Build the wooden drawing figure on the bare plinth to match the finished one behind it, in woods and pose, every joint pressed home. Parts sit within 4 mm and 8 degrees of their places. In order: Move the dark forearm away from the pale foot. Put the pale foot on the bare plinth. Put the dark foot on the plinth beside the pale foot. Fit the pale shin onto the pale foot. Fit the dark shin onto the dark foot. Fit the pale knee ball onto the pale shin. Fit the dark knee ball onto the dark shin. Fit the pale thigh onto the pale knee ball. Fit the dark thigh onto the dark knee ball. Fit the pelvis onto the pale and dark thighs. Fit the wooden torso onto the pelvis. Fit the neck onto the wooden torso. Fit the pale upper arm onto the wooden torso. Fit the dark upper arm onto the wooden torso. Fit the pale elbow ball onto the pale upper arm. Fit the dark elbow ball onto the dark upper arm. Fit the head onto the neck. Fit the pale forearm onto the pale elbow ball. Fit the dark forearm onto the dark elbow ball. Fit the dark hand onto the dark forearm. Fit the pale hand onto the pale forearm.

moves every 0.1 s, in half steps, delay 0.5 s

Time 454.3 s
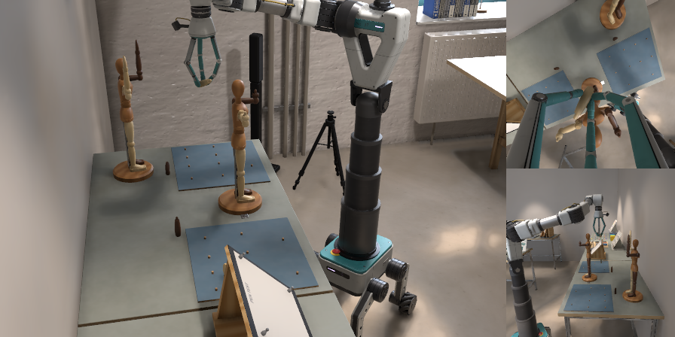C528 R462657686500600500570500572012t500477700i506504700m494504700e481609773

R541502481460494443500
R539486482456498444500
R531470483454502446500
R521456483452504446500
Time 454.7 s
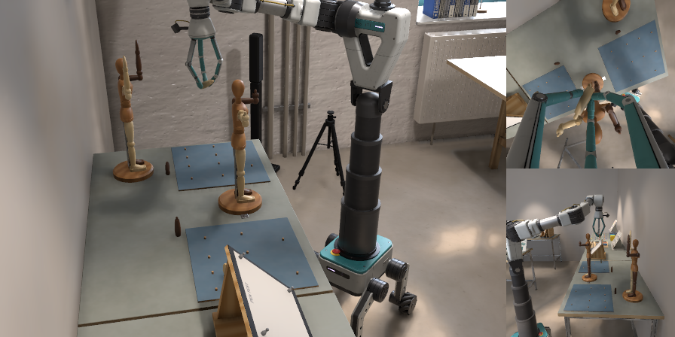C528 R466659685512599493568497573012t500477700i506504700m494504700e479613777

R509444486451508449500e487546548
R500434490449510451500e490542553
R491432496453512459500
R487438498460512465500
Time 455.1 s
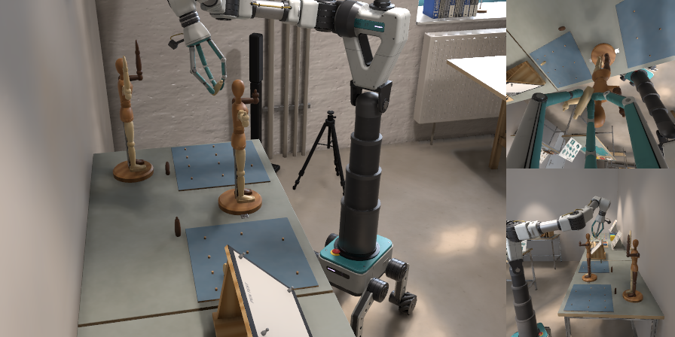C528 R474659681540588475564493577012t500477700i506504700m494504700e477619782

R496462493472510475500
R512486481483506485500
R536516464
R555534450
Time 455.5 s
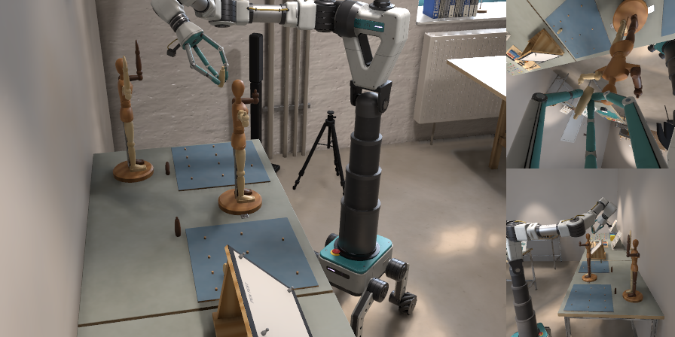C528 R477649676562562451565496576012t500477700i506504700m494504700e474627791

R573554436500500498500e503524473
R579562429e504524471
R580564431
R573562438
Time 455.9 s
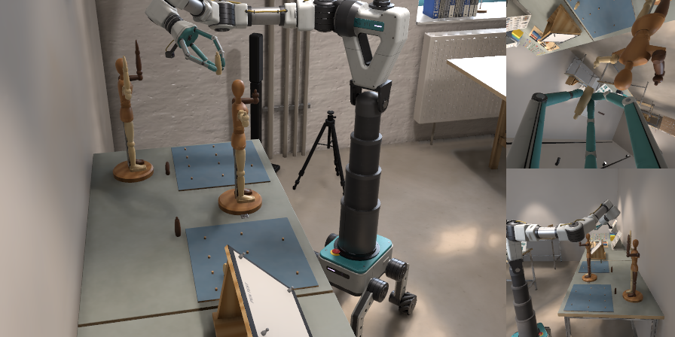C528 R476640673567539437569499572012t500477700i506504700m494504700e474633796

R554556456
R535548472
R516530489
hold
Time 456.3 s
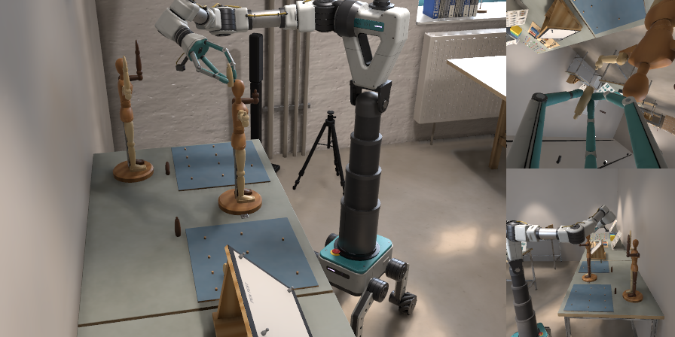C528 R486648664567538437569499572012t500477700i506504700m494504700e474636793

hold
R504498501
hold
hold
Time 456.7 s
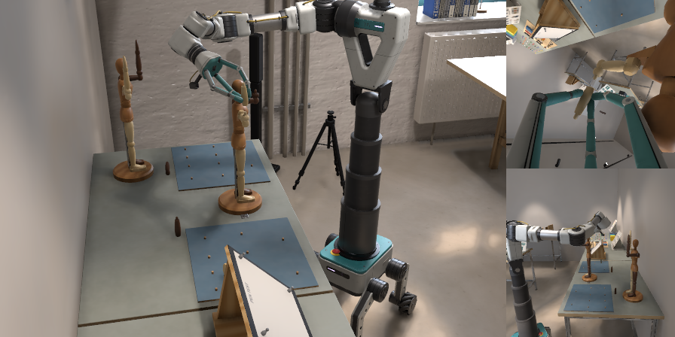C528 R496659655567538437569499572012t500477700i506504700m494504700e475642788

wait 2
R504502501500502502500
R504506501501502504500
R504506501
R502504500
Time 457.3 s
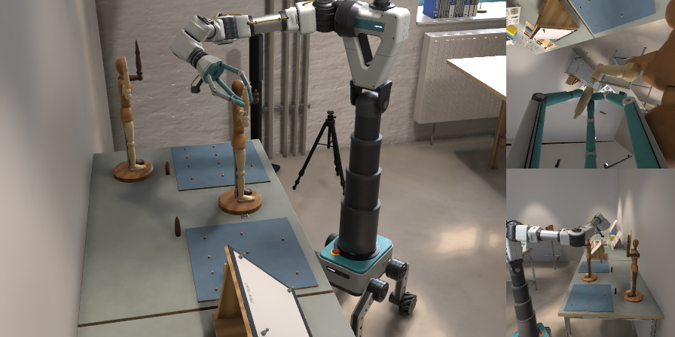C528 R496661654567538436569499572012t500477700i506504700m494504700e475642788

R502504500
R504504501
R505502503
R503500504
R502500502
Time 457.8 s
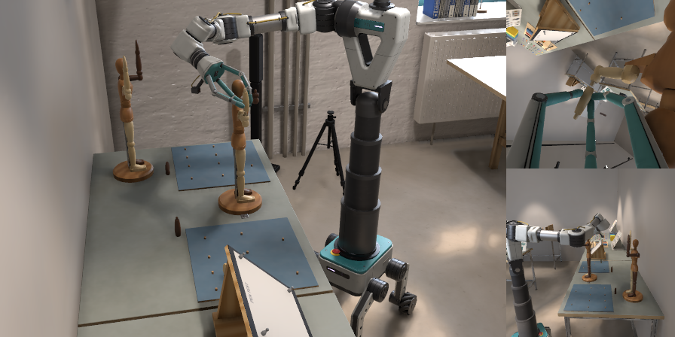C528 R496662655566539436570500572012t500477700i506504700m494504700e475642789

R502500500
R504498497
R505498495
R507498496e500492498
